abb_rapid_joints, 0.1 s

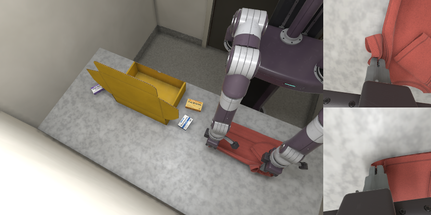R joints -11 46 28 88 -1 11 101, 466 -113 38, 10 2 -100, -100 -1 -10, 2. L joints -8 55 -1 110 0 7 -81, 475 127 77, 14 -2 -99, -99 -1 -14, 2. Torso joints 809. Base. Camera 761 -132 1047, -32 -26 -91, -47 88 -8
T_ROB_R: MoveAbsJ [-10.7,46.2,28.4,88.3,-0.6,11.4,100.5], vmax, fine, tool0;
T_ROB_R: g_MoveTo 2.3;
T_ROB_L: MoveAbsJ [-8.5,54.5,-0.7,110.5,0.2,7.4,-81.1], vmax, fine, tool0;
T_ROB_L: g_MoveTo 2.4;
Set_torso [808.7];
Set_base [0.0,0.0,0.0];

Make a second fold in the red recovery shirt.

T_ROB_R: MoveAbsJ [-11.1,43.5,31.0,91.1,-5.0,6.1,105.3], vmax, fine, tool0;
T_ROB_R: g_MoveTo 0.0;
T_ROB_L: MoveAbsJ [-8.9,51.3,1.6,115.2,5.8,2.3,-86.3], vmax, fine, tool0;
T_ROB_L: g_MoveTo 5.2;
Set_base [0.0,0.1,0.0];
